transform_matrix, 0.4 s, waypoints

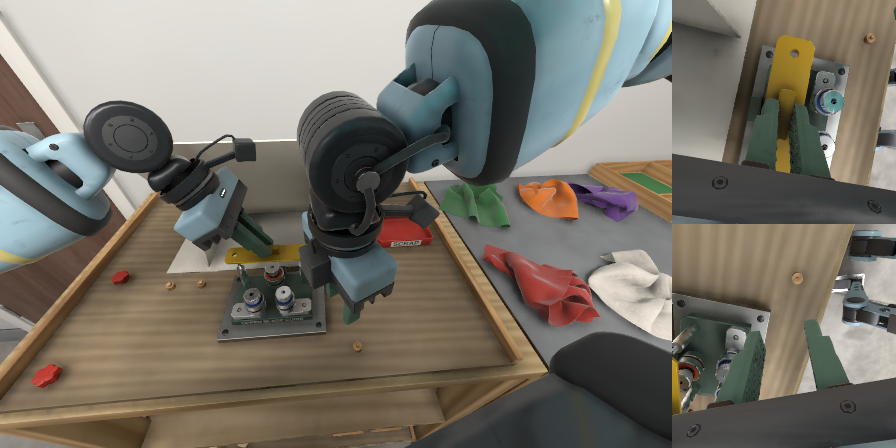R 362 -93 1002, 0 0 -100, -98 -18 0, 34. L 495 -7 1004, -13 -48 -87, -97 26 0, 11. Base. Camera 203 -28 1289, 71 -25 -66, -33 -94 0
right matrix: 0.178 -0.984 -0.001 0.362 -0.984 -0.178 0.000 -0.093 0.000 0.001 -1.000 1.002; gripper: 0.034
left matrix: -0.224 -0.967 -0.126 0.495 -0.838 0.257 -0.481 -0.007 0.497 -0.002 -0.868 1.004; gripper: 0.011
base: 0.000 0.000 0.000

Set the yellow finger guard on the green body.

right matrix: 0.179 -0.984 -0.001 0.362 -0.984 -0.179 0.000 -0.093 0.000 0.001 -1.000 1.002
left matrix: -0.223 -0.967 -0.127 0.497 -0.838 0.257 -0.482 -0.007 0.498 -0.001 -0.867 0.977; gripper: 0.000
